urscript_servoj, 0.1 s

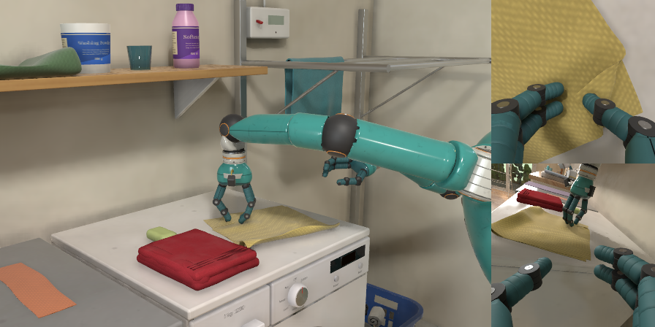R joints 78 30 -38 111 61 -40 69, 497 170 935, 23 96 -17, 93 -16 33, 45, tips 0 -32 145, 12 30 146, -12 30 146. L joints -48 137 68 52 -62 85 35, 577 496 873, 0 -1 -100, 79 61 -1, 20, tips 0 19 146, 12 -18 147, -12 -18 147. Torso joints 333. Camera -362 1394 1317, 69 -69 -23, -71 -71 0
servoj([1.3670, 0.5320, -0.6613, 1.9452, 1.0668, -0.7013, 1.2072]) # right
rq_move(164) # right
set_thumb([0.000, -0.032, 0.145]) # right
set_index([0.012, 0.030, 0.146]) # right
set_middle([-0.012, 0.030, 0.146]) # right
servoj([-0.8408, 2.3998, 1.1806, 0.9025, -1.0883, 1.4863, 0.6143]) # left
rq_move(215) # left
set_thumb([0.000, 0.019, 0.146]) # left
set_index([0.012, -0.018, 0.147]) # left
set_middle([-0.012, -0.018, 0.147]) # left
set_torso([0.333])

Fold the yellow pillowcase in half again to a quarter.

rq_move(163) # right
set_index([0.012, 0.031, 0.146]) # right
set_middle([-0.012, 0.031, 0.146]) # right
servoj([-0.8646, 2.3964, 1.2178, 0.9036, -1.1086, 1.4896, 0.6188]) # left
